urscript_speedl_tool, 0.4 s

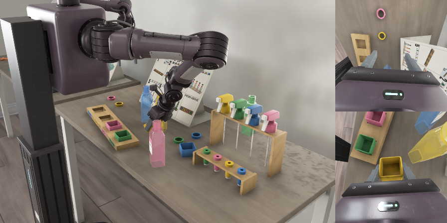R -63 602 1241, -40 85 33, 63 -1 78, 58. L -210 443 1668, 0 100 0, 88 0 47, 80. Base. Camera 679, 0 40 92, 100 0 0

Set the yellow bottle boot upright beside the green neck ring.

speedl(in_tool([-0.010, 0.013, 0.006, -0.15, 0.59, 0.22]), a=5) # right
rq_move(135) # right
speedl(in_tool([0.000, 0.000, 0.000, 0.00, 0.00, 0.00]), a=5) # left
rq_move(69) # left
set_base([0.000, 0.000, 0.000])
